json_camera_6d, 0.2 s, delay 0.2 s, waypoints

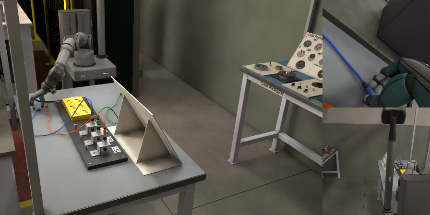R -647 5 1785, -5 90 43, -99 2 -16, 13, tips 13 26 104, 18 53 106, 3 51 106. Base. Camera 1702, 5 -90 -43
{"arm": {"position": [-0.647, 0.005, 1.785], "rotation": [0.147, 0.435, -0.888, -0.988, 0.017, -0.156], "gripper": 0.013, "thumb": [0.013, 0.026, 0.104], "index": [0.018, 0.053, 0.106], "middle": [0.003, 0.051, 0.106]}, "base": [0.000, 0.000, 0.000]}

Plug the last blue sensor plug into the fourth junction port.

{"arm": {"position": [-0.645, 0.002, 1.783], "rotation": [0.158, 0.432, -0.888, -0.986, 0.025, -0.163], "gripper": 0.000, "thumb": [0.013, 0.028, 0.104], "index": [0.018, 0.046, 0.105], "middle": [0.003, 0.045, 0.105]}, "base": [0.000, 0.000, 0.001]}
